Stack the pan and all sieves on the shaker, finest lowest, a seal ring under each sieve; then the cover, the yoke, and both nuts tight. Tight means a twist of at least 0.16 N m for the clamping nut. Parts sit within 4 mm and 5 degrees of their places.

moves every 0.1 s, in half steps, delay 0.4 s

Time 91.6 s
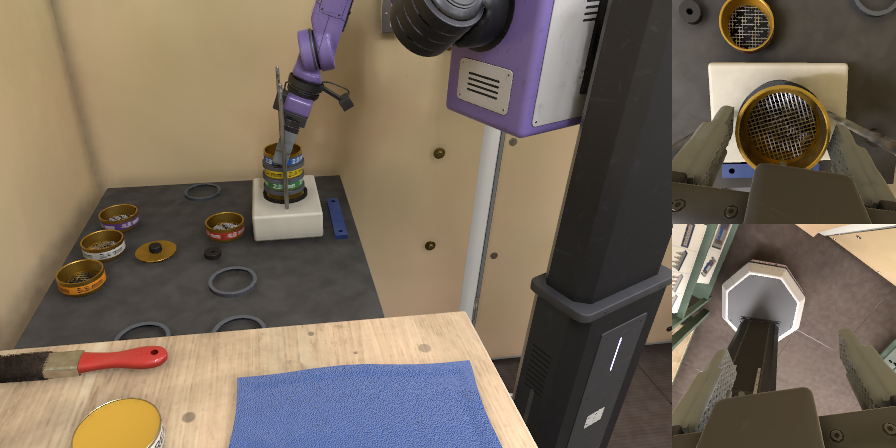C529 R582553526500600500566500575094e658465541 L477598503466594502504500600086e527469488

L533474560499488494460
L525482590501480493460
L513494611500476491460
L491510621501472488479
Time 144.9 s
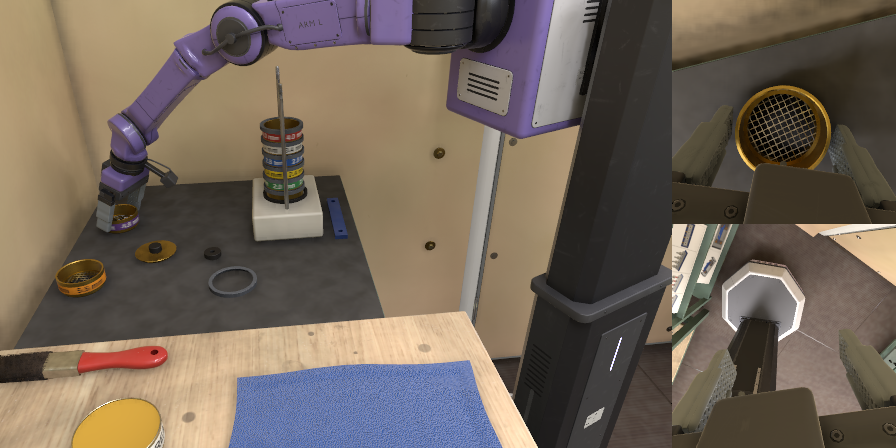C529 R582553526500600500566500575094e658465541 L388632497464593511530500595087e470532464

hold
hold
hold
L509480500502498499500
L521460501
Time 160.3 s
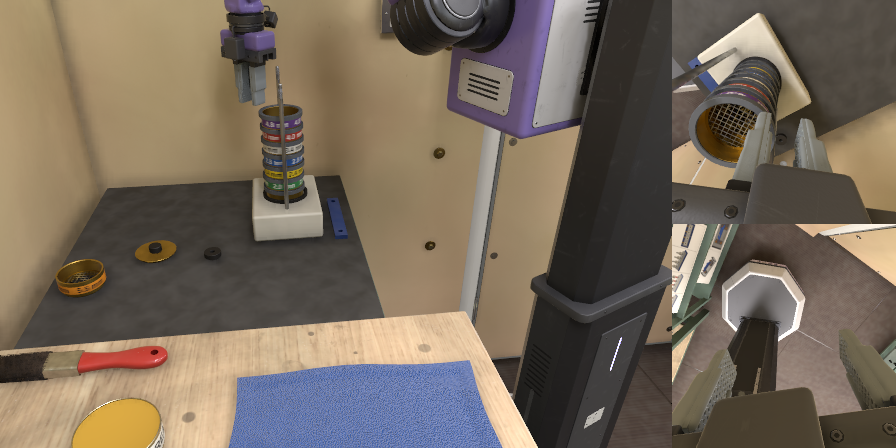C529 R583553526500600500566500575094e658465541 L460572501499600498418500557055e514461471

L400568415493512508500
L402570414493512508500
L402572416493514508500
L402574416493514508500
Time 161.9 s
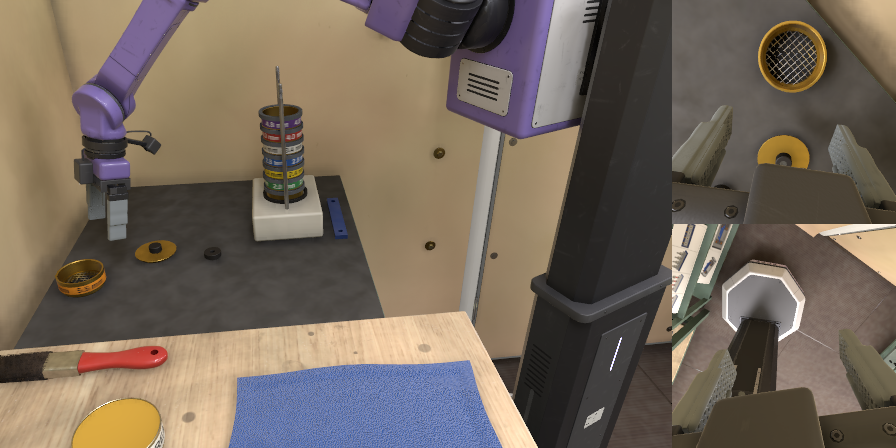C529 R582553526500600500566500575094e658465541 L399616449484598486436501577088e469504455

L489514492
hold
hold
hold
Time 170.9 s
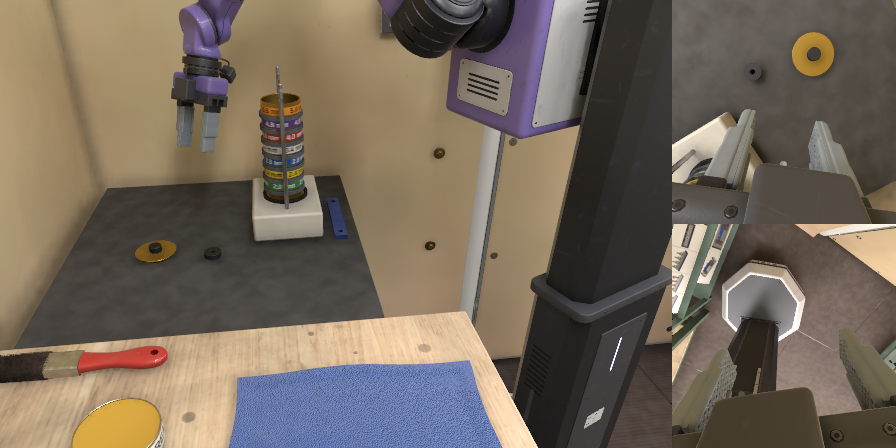C529 R582553526500600500566500575094e658465541 L435592480484595474416501555050e495479479

L444596460497498504500
L458578471
L473562480
L487540491
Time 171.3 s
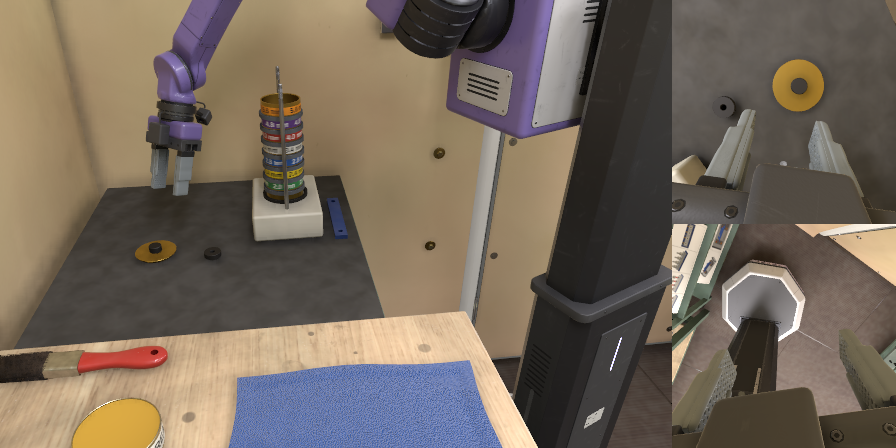C529 R582553526500600500566500575094e658465541 L422610472483595472416501555050e483495478

hold
hold
hold
hold
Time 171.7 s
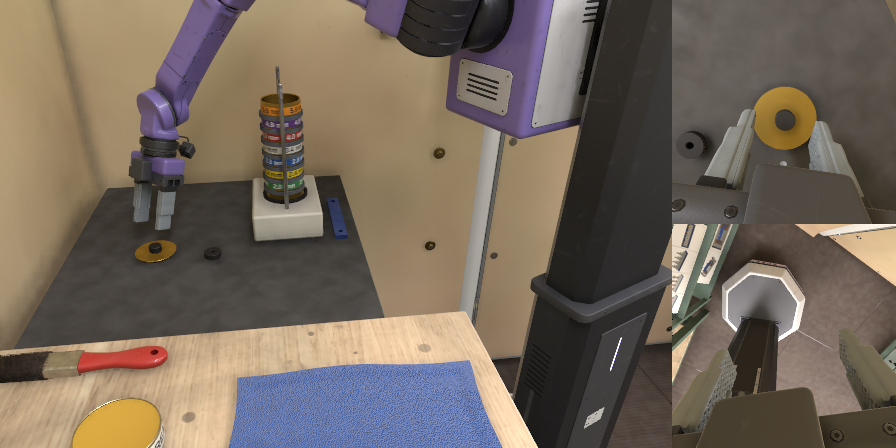C529 R582553526500600500566500575094e658465541 L415623467483594471416501554050e478506477

L498512501
L496524502
L496538502
L497542504
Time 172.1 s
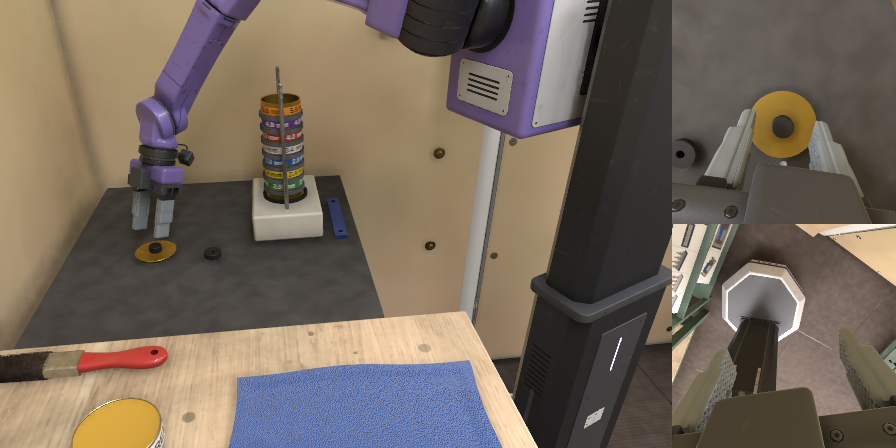C529 R582553526500600500566500575094e658465541 L415624467482594471416500554050e478507477

L499540503
L500534500499500503500
L500522500
hold
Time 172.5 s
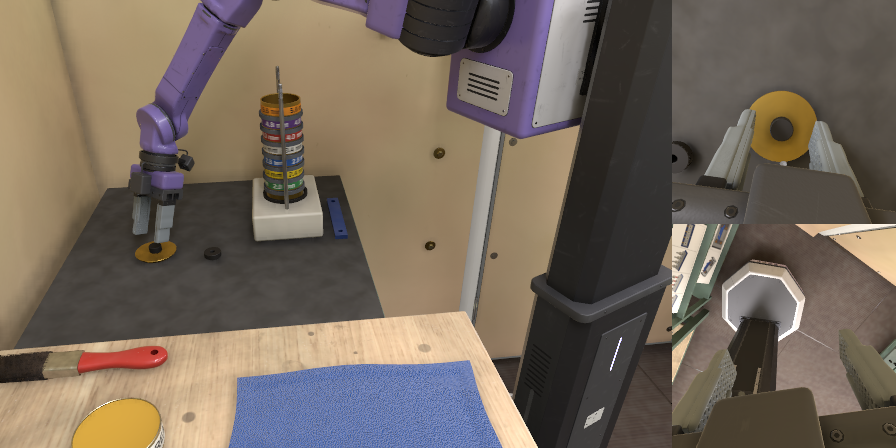C529 R582553526500600500566500575094e658465541 L415629467482594471416500554050e477512477

hold
hold
L500500500500500500462
hold
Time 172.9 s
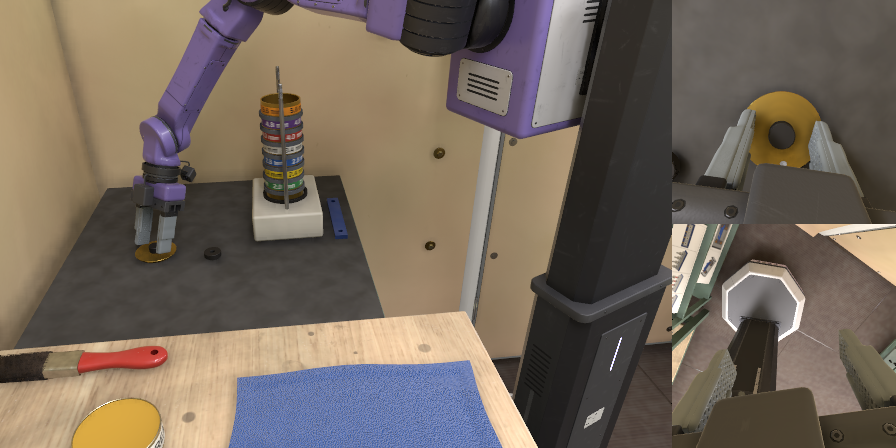C529 R582553526500600500566500575094e658465541 L414633467481594471416500554050e477516478

hold
hold
hold
hold
L505478502e497478495
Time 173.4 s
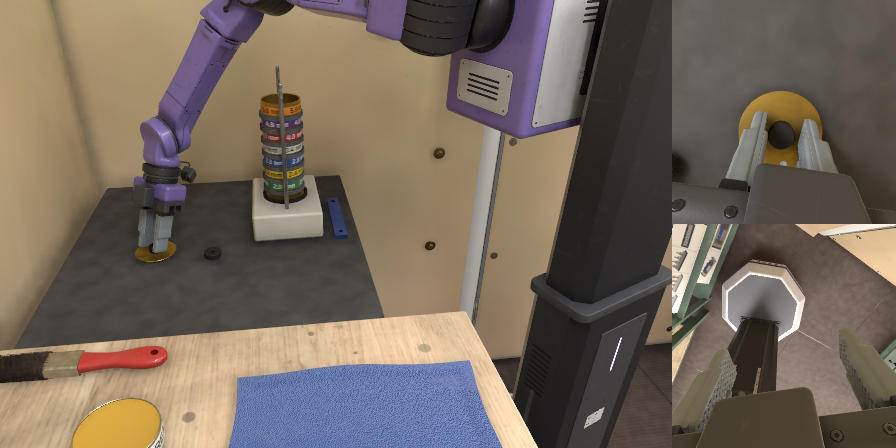C529 R582553526500600500566500575094e658465541 L414633467481594471416500554022e477516478

L512454507501500497500e505452497
L525426515e517422503
L539406521e530408512
L551390529
L558378534
L564372536501500497500
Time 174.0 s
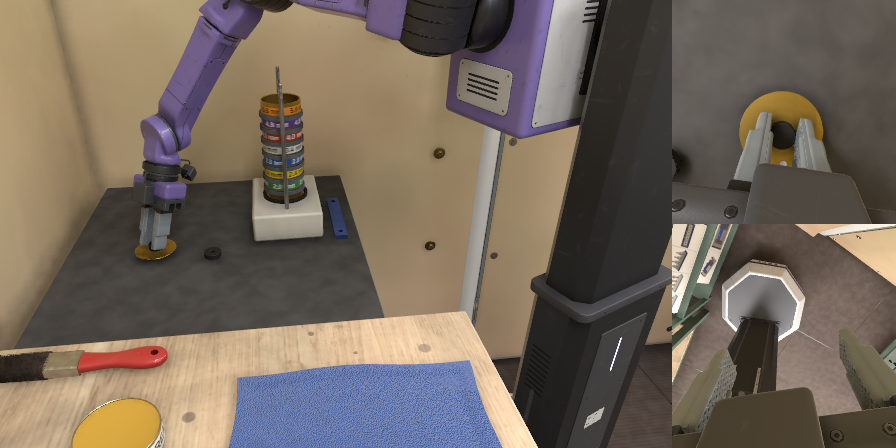C529 R582553526500600500566500575094e658465541 L415630468481594471416500554022e477510478

L567370539
L572372539501498497500
L572372541501498497500
L575374542e590404484
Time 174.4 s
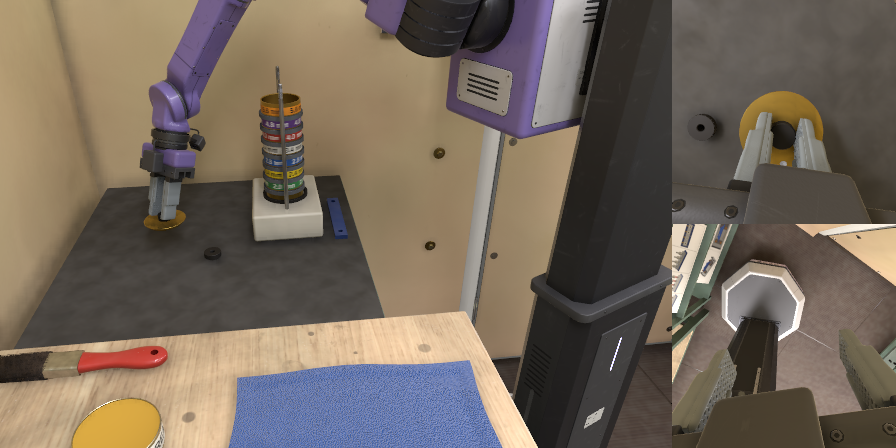C529 R582553526500600500566500575094e658465541 L423613473482594472416500554022e486493480

L578376543
L581380546501498497500
L587384547
L592390549
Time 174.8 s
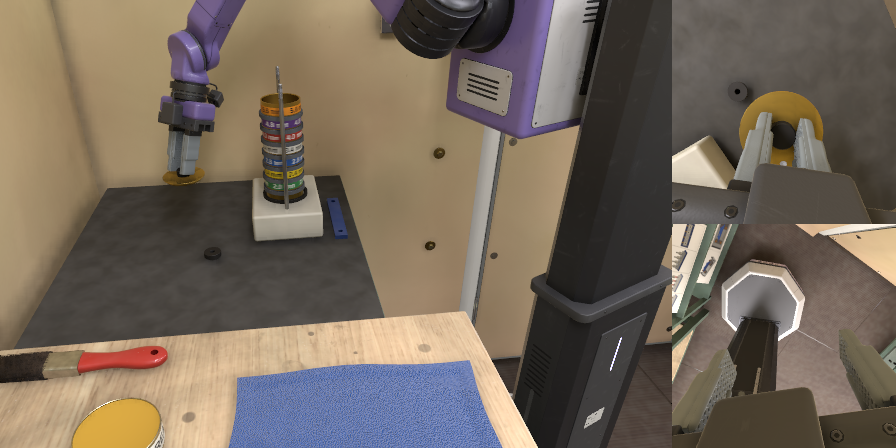C529 R582553526500600500566500575094e658465541 L434593479482595473416500554022e499476480

L600400552
L606420556
L612444558498500501500
L609474552496502502500e583488498
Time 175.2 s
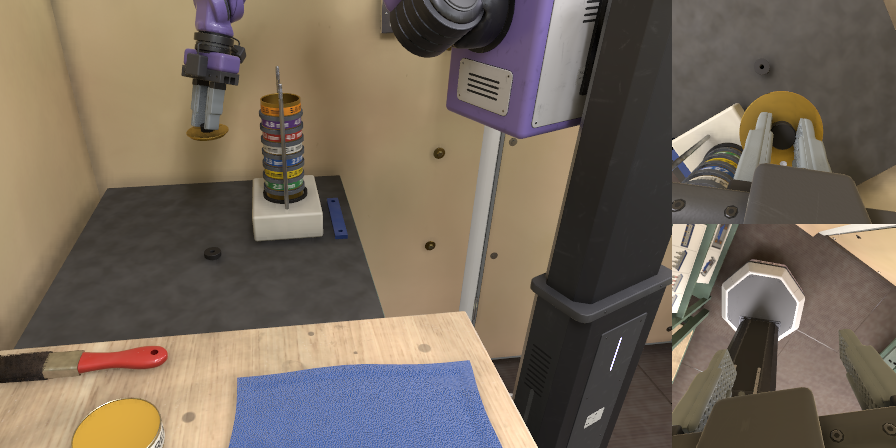C529 R582553526500600500566500575094e658465541 L447574486483595474415500553022e515464476

L599498546e562494500
L576514535496502500500e527496496
L553522523e503498496
L528518513e489498496
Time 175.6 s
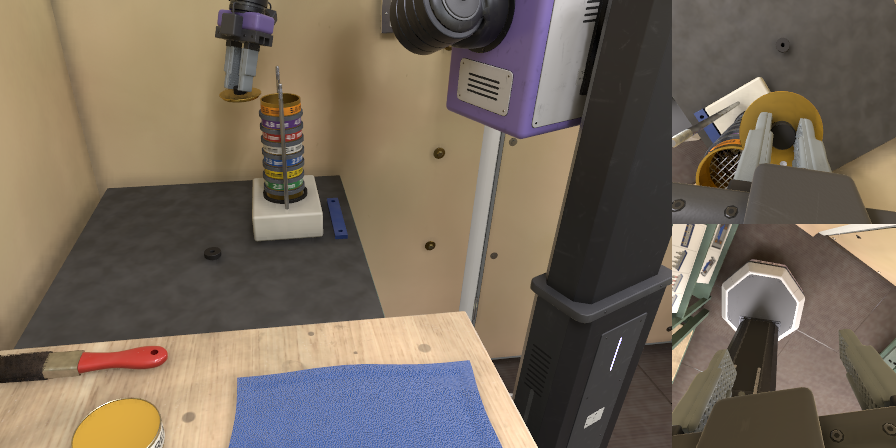C529 R582553526500600500566500575094e658465541 L463562495483595473415499553022e532459474

hold
hold
hold
hold
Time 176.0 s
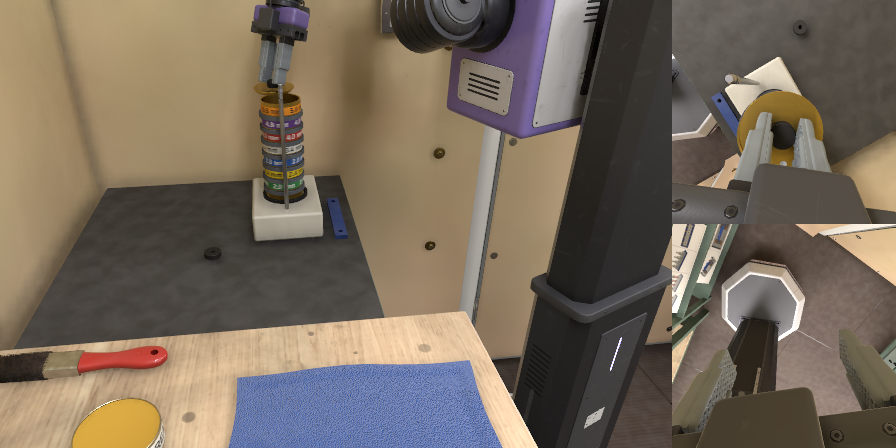C529 R583553526500600500566500575094e658465541 L475563500482594471416500554022e535458474

L503500501
L503502501
L504504503
L502508504
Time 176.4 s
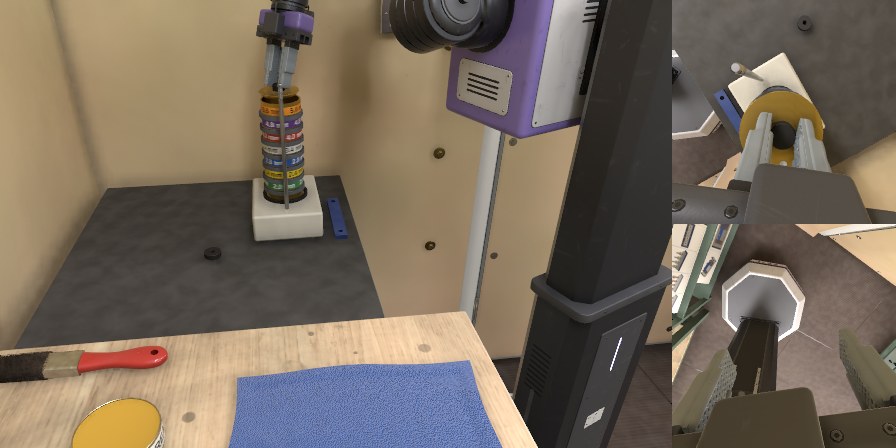C529 R582553526500600500566500575094e658465541 L476564501482594471416500554022e534458474

L501510502
L501510502
L500510500
L500512500
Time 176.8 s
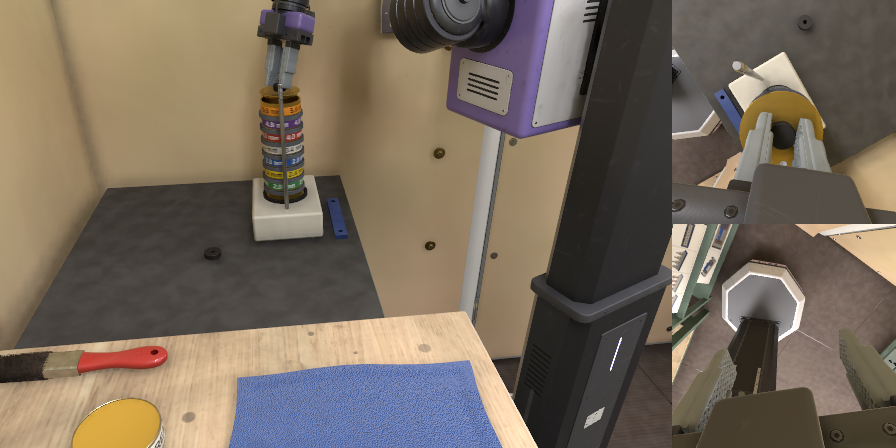C529 R582553526500600500566500575094e658465541 L476565501482594471416500554022e534459474

L500512500
L500510500
L500506500
hold
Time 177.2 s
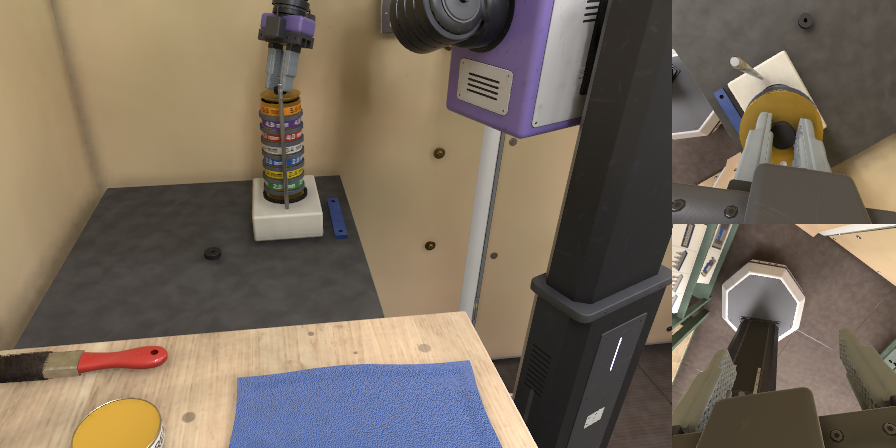C529 R582553526500600500566500575094e658465541 L476566501482594471416500554022e534459475

L502502499500500500513
hold
hold
hold
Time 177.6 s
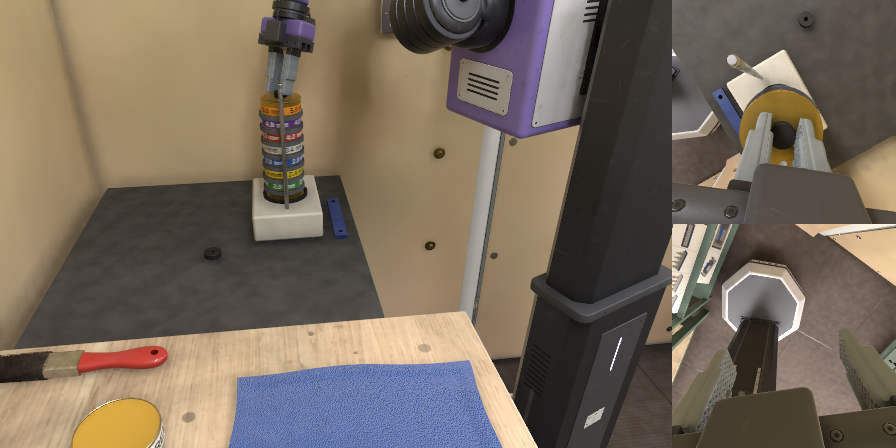C529 R582553526500600500566500575094e658465541 L476568501482594471416500554022e533460476

hold
hold
L501490502
L504482505500502500500
L509476509500506500500e508490483
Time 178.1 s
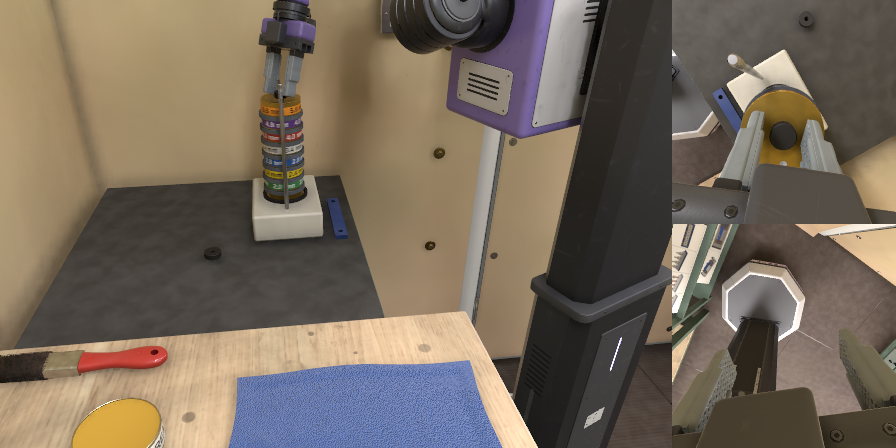C529 R582553526500600500566500575094e658465541 L477568501482594471416500554035e533460476

L517476516500510500500e503488479
L531482532502520499500e500486476
L546492547504534498500e503488479
L561516559506552495500e501492484
L572540563508568489500
